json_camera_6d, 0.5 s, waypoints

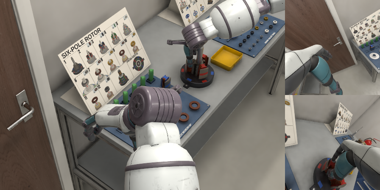R 218 -161 1765, 8 69 72, 17 -72 67, 21, tips 22 29 153, 22 87 154, 9 55 88. L -63 123 1004, 0 70 72, 86 37 -36, 119, tips 21 14 152, 30 -130 154, 6 -130 154. Camera 1242, 0 -70 -72
{"right": {"position": [0.218, -0.161, 1.765], "rotation": [-0.983, -0.067, 0.171, 0.166, -0.719, 0.675], "gripper": 0.021, "thumb": [0.022, 0.029, 0.153], "index": [0.022, 0.087, 0.154], "middle": [0.009, 0.055, 0.088]}, "left": {"position": [-0.063, 0.123, 1.004], "rotation": [0.513, -0.614, 0.600, 0.858, 0.369, -0.356], "gripper": 0.119, "thumb": [0.021, 0.014, 0.152], "index": [0.030, -0.130, 0.154], "middle": [0.006, -0.130, 0.154]}}

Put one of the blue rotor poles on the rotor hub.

{"right": {"position": [0.211, -0.224, 1.692], "rotation": [-0.972, -0.129, 0.197, 0.229, -0.717, 0.659], "gripper": 0.021, "thumb": [0.022, 0.029, 0.153], "index": [0.022, 0.087, 0.154], "middle": [0.009, 0.054, 0.092]}, "left": {"position": [-0.064, 0.123, 1.004], "rotation": [0.513, -0.613, 0.600, 0.858, 0.370, -0.356], "gripper": 0.119, "thumb": [0.021, 0.013, 0.152], "index": [0.030, -0.130, 0.154], "middle": [0.006, -0.130, 0.154]}}
